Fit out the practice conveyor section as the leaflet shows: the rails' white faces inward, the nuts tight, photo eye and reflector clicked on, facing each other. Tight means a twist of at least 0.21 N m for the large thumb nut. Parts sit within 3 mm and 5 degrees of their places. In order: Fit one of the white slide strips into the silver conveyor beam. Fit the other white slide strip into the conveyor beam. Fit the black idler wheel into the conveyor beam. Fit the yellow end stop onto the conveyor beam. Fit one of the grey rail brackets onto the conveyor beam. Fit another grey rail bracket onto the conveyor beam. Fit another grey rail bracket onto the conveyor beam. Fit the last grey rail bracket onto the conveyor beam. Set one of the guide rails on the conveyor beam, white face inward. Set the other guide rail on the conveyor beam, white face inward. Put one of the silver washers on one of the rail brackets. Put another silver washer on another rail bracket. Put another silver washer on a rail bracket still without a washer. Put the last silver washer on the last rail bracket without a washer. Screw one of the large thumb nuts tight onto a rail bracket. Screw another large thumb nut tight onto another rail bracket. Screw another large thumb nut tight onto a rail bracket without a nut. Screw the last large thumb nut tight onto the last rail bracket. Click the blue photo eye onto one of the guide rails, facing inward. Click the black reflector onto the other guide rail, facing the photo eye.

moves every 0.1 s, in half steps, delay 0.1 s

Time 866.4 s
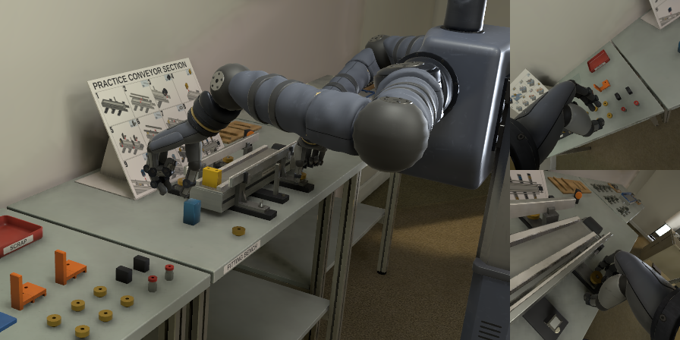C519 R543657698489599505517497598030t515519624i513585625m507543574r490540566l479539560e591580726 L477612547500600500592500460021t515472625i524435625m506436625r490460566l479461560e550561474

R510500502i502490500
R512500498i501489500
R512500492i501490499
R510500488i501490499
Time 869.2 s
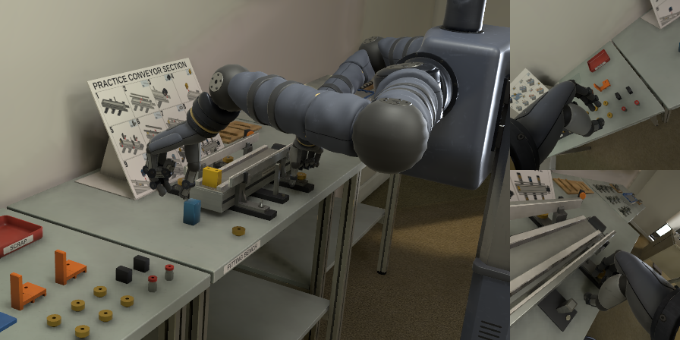C519 R539656694489599505517497599022t515519624i516570625m507543574r490540566l479539560e587581724 L477612546500600500592500460021t515472625i524435625m506436625r490460566l479461560e550561474

R512504518i497516501
R514504518i497516501
R516502514
R516500508i497504499
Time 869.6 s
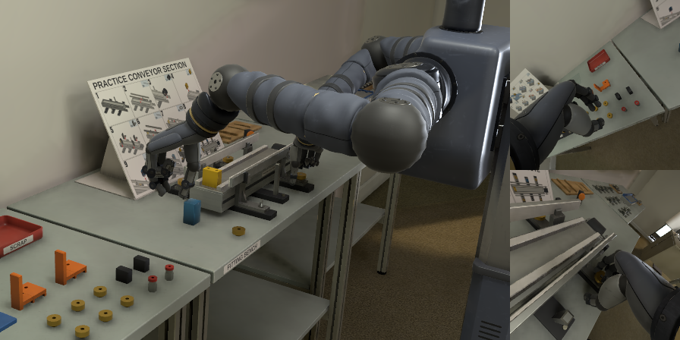C519 R540657697489599505517497599029t515519624i515584626m507543574r490540566l479539560e589581725 L477612547500600500592500460021t515472625i524435625m506436625r490460566l479461560e550561474

R514500504i498497499
R510500502i501490499
R510500502i502489500
R512500502i502489500
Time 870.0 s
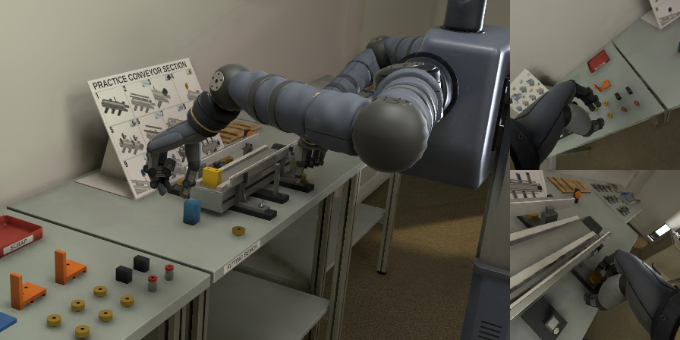C519 R543657698489599505517497598029t515519624i514583625m507543574r490540566l479539560e592580726 L477612547500600500592500460021t515472625i524435625m506436625r490460566l479461560e550561474

R512500496i501489499
R512500490i500489499
R510500488
R508500488i501488499
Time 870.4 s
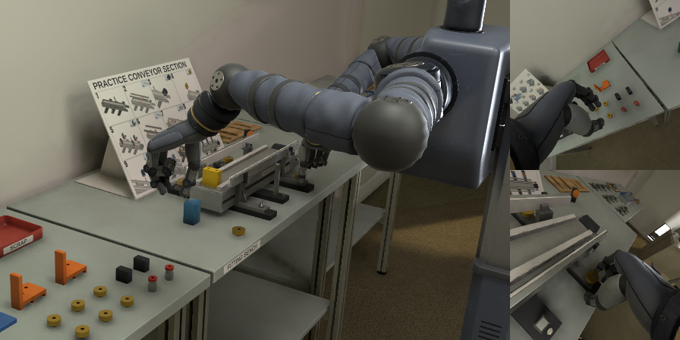C519 R546657699489599505518497598027t515519624i514579626m507543574r490540566l479539560e593581727 L477612547500600500592500460021t515472625i524435625m506436625r490460566l479461560e550561474

R506500486i501487499
R504500484i502487499
R500500484i502487498e488496496
R496500484e486498494
